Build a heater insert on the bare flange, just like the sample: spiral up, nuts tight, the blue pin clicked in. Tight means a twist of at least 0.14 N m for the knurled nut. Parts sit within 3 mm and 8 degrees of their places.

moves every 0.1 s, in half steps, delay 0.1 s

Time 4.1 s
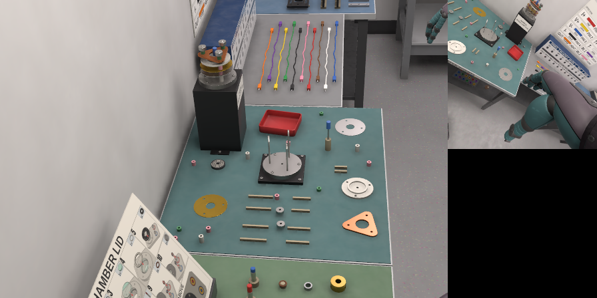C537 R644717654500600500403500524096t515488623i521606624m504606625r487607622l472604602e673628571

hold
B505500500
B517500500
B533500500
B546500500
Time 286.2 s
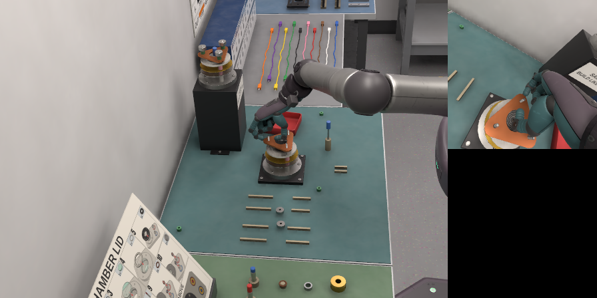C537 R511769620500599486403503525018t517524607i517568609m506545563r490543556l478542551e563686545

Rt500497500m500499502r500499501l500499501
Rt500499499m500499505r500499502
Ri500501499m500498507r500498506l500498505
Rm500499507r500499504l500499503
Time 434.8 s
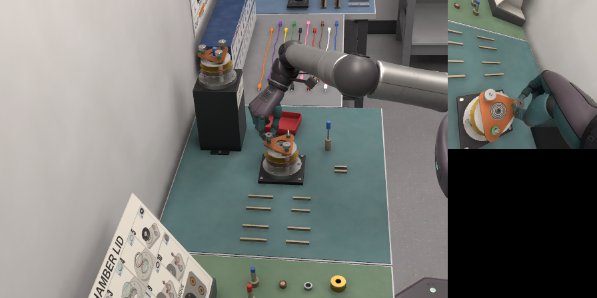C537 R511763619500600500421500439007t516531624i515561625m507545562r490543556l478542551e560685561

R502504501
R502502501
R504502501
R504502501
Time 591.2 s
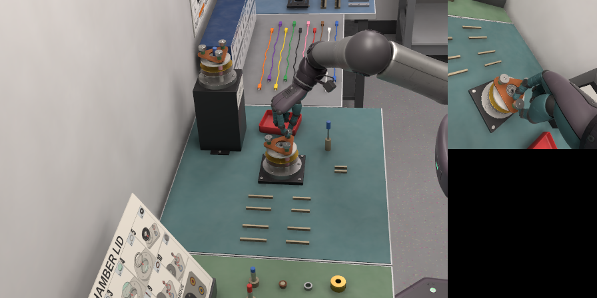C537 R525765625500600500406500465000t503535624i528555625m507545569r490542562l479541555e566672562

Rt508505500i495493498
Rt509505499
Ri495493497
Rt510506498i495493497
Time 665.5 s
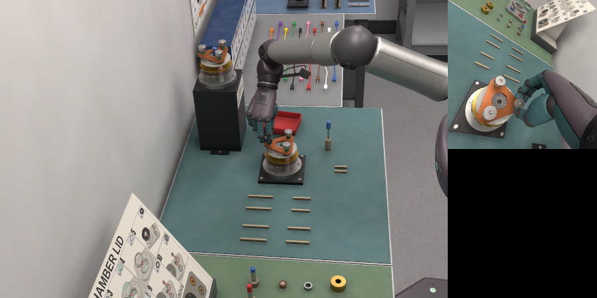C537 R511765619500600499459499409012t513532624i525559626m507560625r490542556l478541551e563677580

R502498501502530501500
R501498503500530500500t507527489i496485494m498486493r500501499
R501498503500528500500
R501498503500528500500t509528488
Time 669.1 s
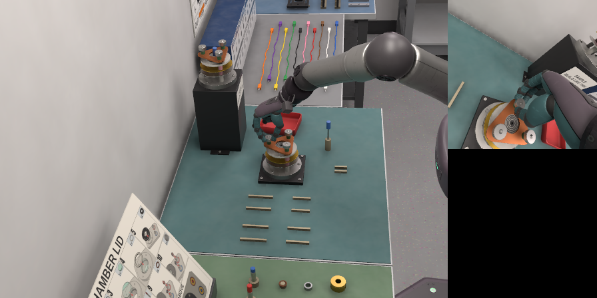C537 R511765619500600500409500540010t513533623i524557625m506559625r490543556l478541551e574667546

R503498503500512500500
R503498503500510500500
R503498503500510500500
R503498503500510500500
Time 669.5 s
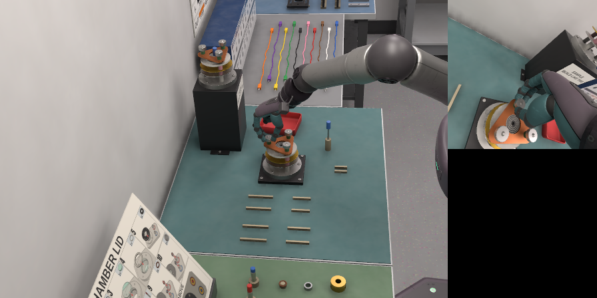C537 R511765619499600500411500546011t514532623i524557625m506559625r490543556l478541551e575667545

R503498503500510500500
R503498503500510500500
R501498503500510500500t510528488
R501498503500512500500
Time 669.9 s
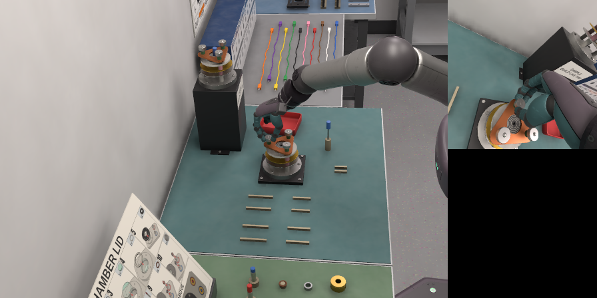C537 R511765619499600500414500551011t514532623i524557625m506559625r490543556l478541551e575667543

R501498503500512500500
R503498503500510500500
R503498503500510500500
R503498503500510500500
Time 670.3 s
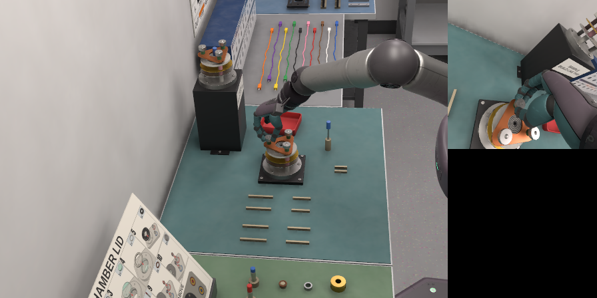C537 R511765619499600500417500556011t514532623i524557625m506559625r490543556l478541551e575668542

R503498503500510500500
R503498503500510500500
R503498503500512500500t511528488
R503498503500518500500
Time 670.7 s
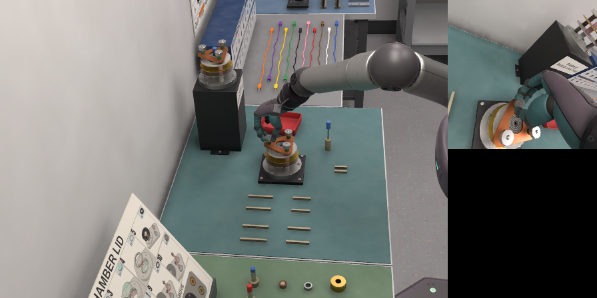C537 R511765619499600500421500561011t514532623i524557625m506559625r490543556l478541551e575669540

R503498503500524500500
R503498503500528500500
R503498503500528500500
R503498503500530500500
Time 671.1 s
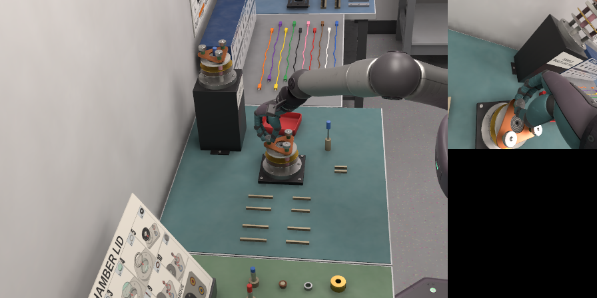C537 R511765619499600500430500571011t515532623i524557625m506559625r490543556l478541551e575674534

R503498503500528500500
R503498503500522500500
hold
hold
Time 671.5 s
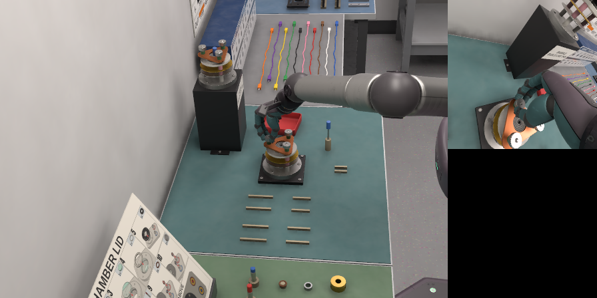C537 R511765619499600500441500581011t515532623i524557625m506559625r490543556l478541551e574681529

hold
hold
hold
hold
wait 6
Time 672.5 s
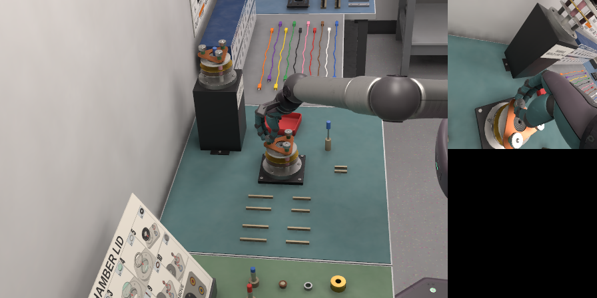C537 R511765619499600500441500581011t515532623i524557625m506559625r490543556l478541551e574681529

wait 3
Rt507519494i498491497m500491496
Rt502505499i499498499m500498499
Rt500499500i500501500m500501500
Rt500497500i500504500m500503500
Rt501494500i500508500m500507500r500500501l500500501
Rt501489500i500514500m500513500r500498504l500500503
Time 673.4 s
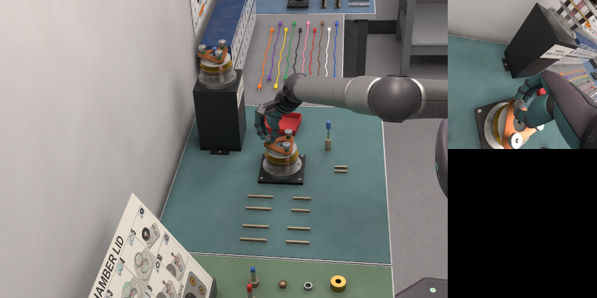C537 R511765619499600500442499581019t514528624i524562625m506563625r490543556l478541551e574681529

Rt501491500i499512500m500510500r500497505l500499503
Rt500496500i499506500m500505500r500498506l501498505
Rl500499503
Rr500500502l500500503
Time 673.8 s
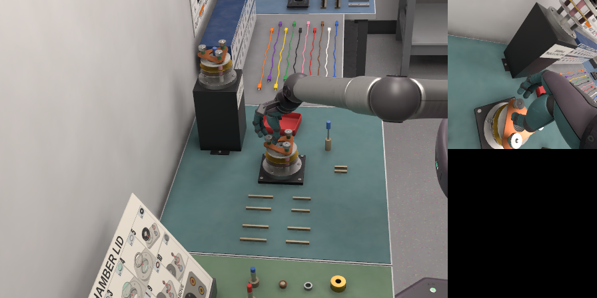C537 R511765619499600500442500581037t515520624i524573625m506572625r490540562l478540556e574681529

R502498501r500500502l500500502
R502494501500498500500r500500503l501499503
R502490501500492500500e503492503
R504484501500482500500
R504480501500472500500
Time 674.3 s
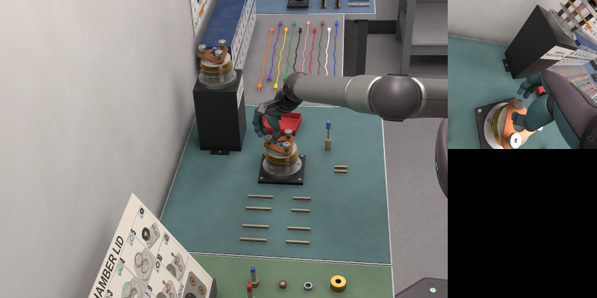C537 R511764619499600500438500579036t515521624i523572625m506572625r490540566l479539560e575679530

R503478503500462500500
R504480501500458500500
R504482499500456500500e515434559
R508486496500456500500e512446553
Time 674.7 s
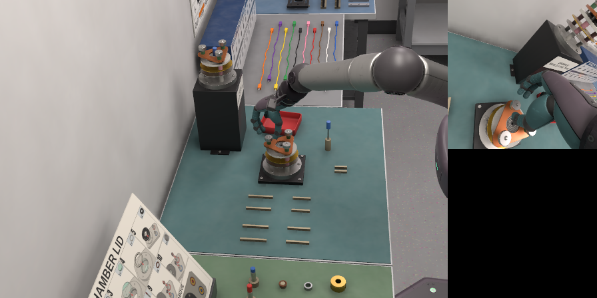C537 R511760619500600500421500562036t515521624i523572625m506572625r490540566l479539560e577667540

R510492495500456500500
R513496494500456500500
R513498494499458502500
R514498492499456502500
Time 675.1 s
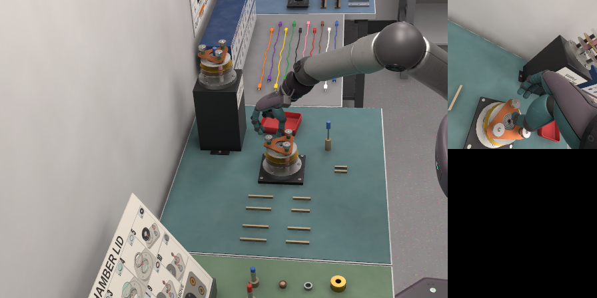C537 R512759618500600500408500538036t515521624i523572625m506572625r490540566l479539560e579659548

R514498492499456502500
R513498494500456500500
R513498494500456500500e493498530
R514498492500456500500
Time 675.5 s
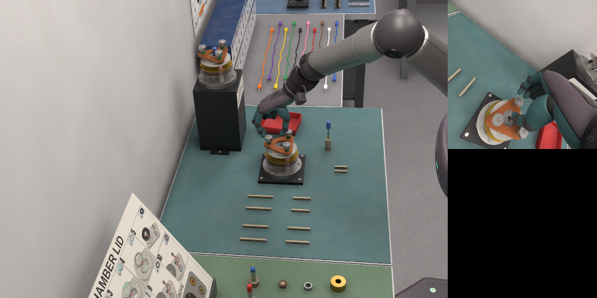C537 R514759616500600500401500512036t515521624i523572625m506572625r490540566l479539560e579657555

R514498492500456500500
R514498490498458499500
R515500493498458499500
R514500492498458499500
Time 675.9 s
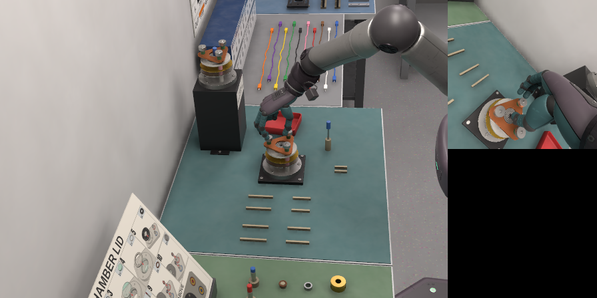C537 R516759615500600500401500486036t515521624i523572625m506572625r490540566l479539560e578656560

R513498494499456502500e488508527
R513498494499456502500
R514498492500456500500
R514500492500456500500
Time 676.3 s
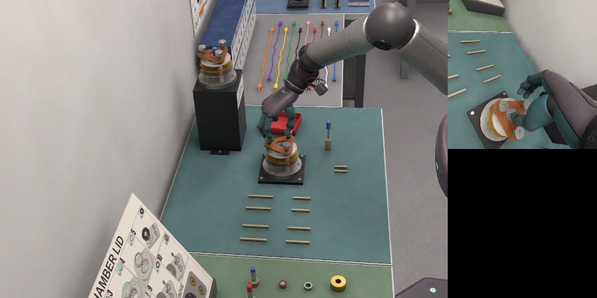C537 R518759613499600500409499460036t515521624i523572625m506572625r490540566l479539560e577657564

R514500492498458499500
R514498492498458499500
R514498492498458499500e487514519
R514498492500456500500
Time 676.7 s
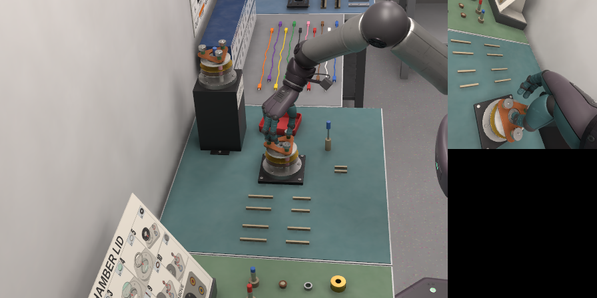C537 R520759611500600499422500437036t515521624i523572625m506572625r490540566l479539560e575659569

R514500492500456500500
R514500492500456500500
R512502491500458500500
R510506495500458500500
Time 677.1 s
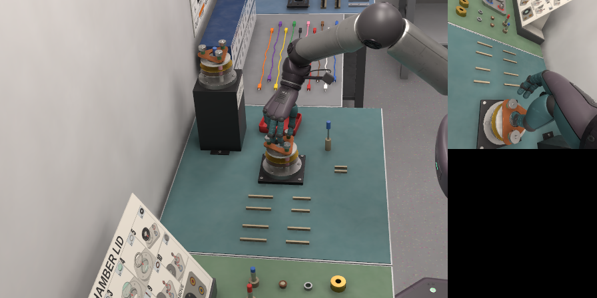C537 R522759610500600500442500419036t515521624i523572625m506572625r490540566l479539560e573661571

R506514496498458499500e477526515
R504520499498460499500e475532516
R504522501498468499500e476530513
R502520501500476500500
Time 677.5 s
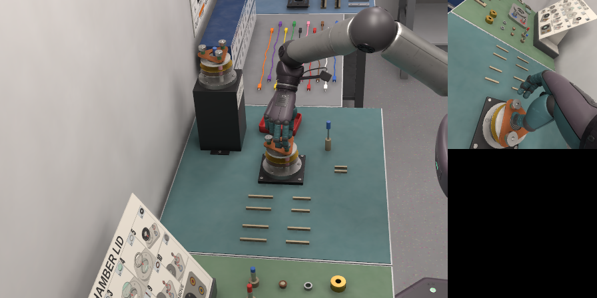C537 R523763610500600499463500407036t515521624i523572625m506572625r490540566l479539560e570665574

R503514499
R503510499
hold
hold
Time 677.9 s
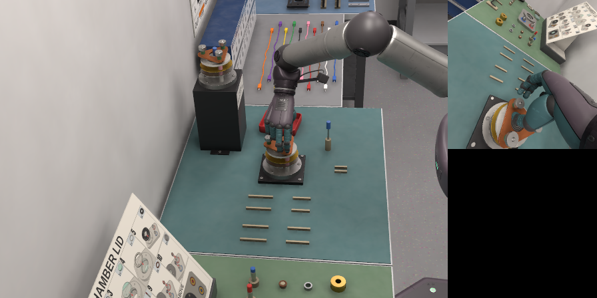C537 R523765609500600500469500405036t515521624i523572625m506572625r490540566l479539560e568667575

hold
Ri500501500
Rt500507499i500497500m500496499r500500499l500500499
Rt500501500i500501500m500499500r500500501l500501500
Rt501509499i500495500m500495499r500500499l500500499
Rt500502501m500496501r500500501l500500501
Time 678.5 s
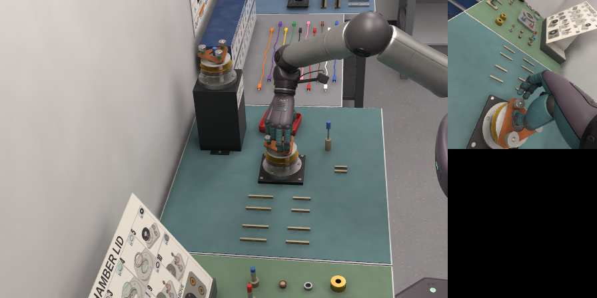C537 R523765609500600500469500405031t515525623i523571625m506570625r490540566l479539559e568667575

hold
Rt499501501i500496500m500496501
Rt500503500i500496500m500495500
Rt500504500m500494500
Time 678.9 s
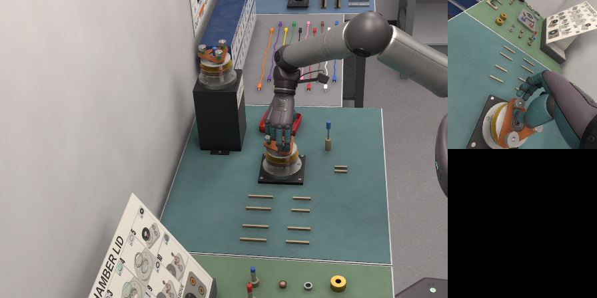C537 R523765609500600500469500405022t515528624i523565625m506564626r490540566l479539560e568667575

Rt500504500i500496500m500494500
Rt500504500i500496500m500494500
Rt500499500i500496500m500500499
Ri500496500
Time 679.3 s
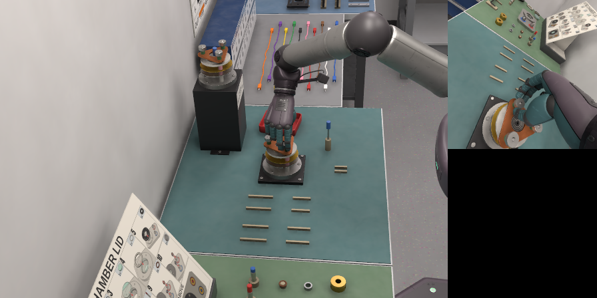C537 R523765609500600500469500405016t515530625i524562625m506561626r490540566l479539560e568667575

Rt501510497i500497499m500493497r500500499l500500499
Rt502521494i499492497m500488496r500500497l500500497
Rl501500497
Rt502521493i498491497m499488495r500500497
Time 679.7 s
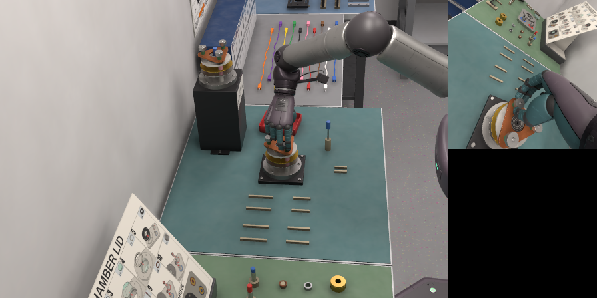C537 R523765609500600500469500405013t516531624i524560625m506560626r490540564l479539558e568667575

Rt502521492m499487494r500500497l501501497
hold
Rr500500497
Rr500500497l500500498
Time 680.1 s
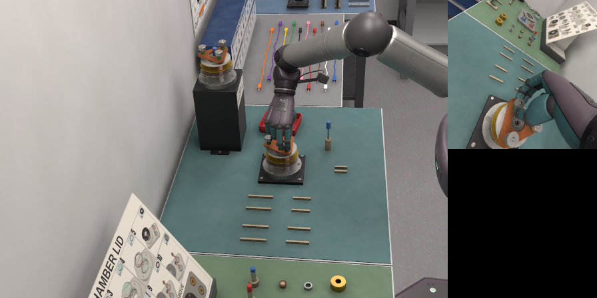C537 R523765609500600500469500405013t516532624i524561625m506559626r490540561l479540555e568667575

hold
R504500501t501521493r500501497l500500498
hold
hold
R504500501500510500500t502524491i498489496m499486493r499501499l500501499
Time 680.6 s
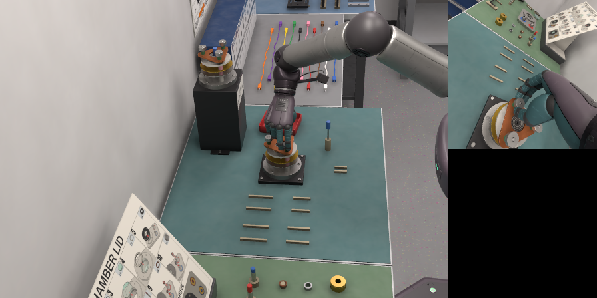C537 R523765609500600500469500405013t515532624i524561625m506559626r491541557l479540552e568667575

R504500501500522500500t503527489i498487495m499485492
R504500501500530500500t504529488i498486495m499483492r499501499
R504500501500532500500m500484492r500501499l500501499
R504498501500530500500r500502499
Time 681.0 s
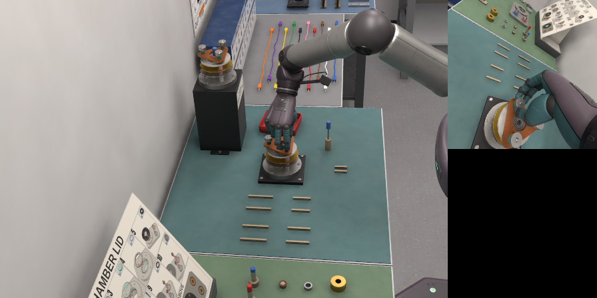C537 R523765609500600499455500411012t515532624i524561625m505558625r490542556l478541551e570665574

R504498501500530500500t503529488i497486494e507490486
R506500502500530500500e508492484
R506500502500532500500
R506500502500532500500
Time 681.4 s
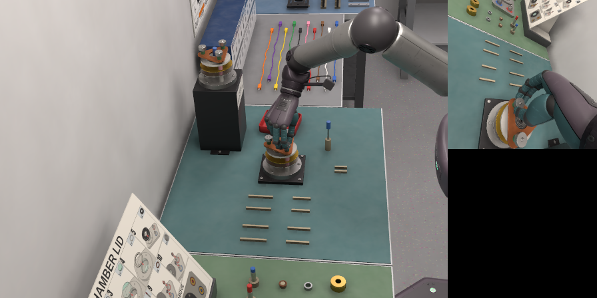C537 R523765609500600499439499421012t515532624i523560625m506559625r490543556l478542551e571663572

R504498501500532500500
R504498501500532500500
R504498501500532500500
R504500501502532501500
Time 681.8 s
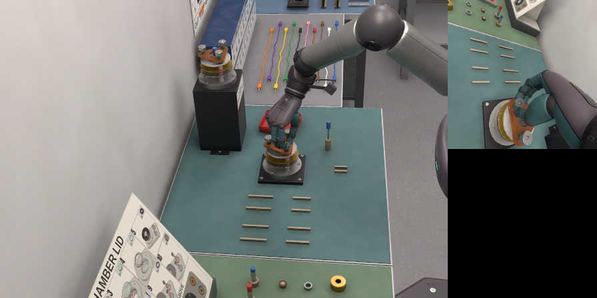C537 R523765609500600499425499434012t515533624i523561625m506559625r490543556l478542551e574660569

R504500501502530501500e508492477
R504498501500530500500e508494477
R504498501500532500500e508494477
R504498501500532500500
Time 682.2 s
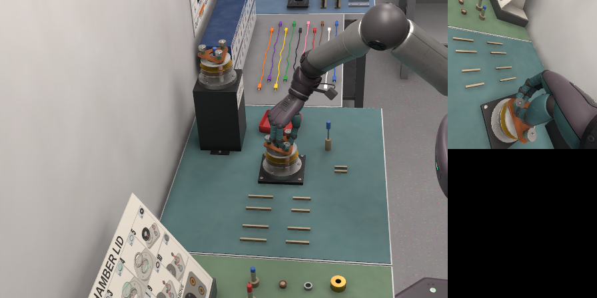C537 R523765609500600499414499449012t515533624i523561625m506559625r490543556l478542551e576659566

R504498501500532500500
R504498501500532500500
R504498501500532500500
R504498501500532500500
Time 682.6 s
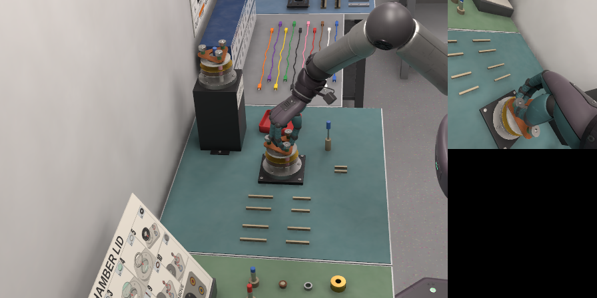C537 R523765609500600499406499467012t515533624i523561625m506559625r490543556l478542551e578657563

R504498501500530500500
R504498501500530500500
R504500501502532501500
R504500501502532501500e510498472
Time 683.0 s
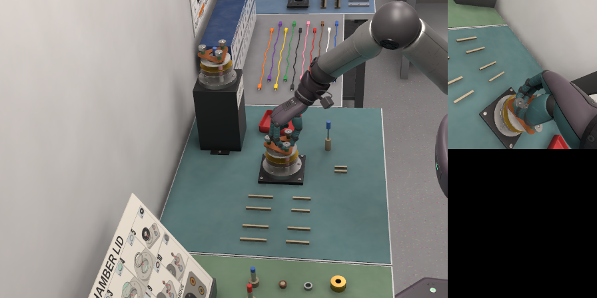C537 R523765609499600499401499485012t515533624i523561625m506559625r490543556l478542551e580655559

R504498499500532500500e508498471
R502498501500532500500
R502500501500532500500i498486495m499483491
R502498501500532500500
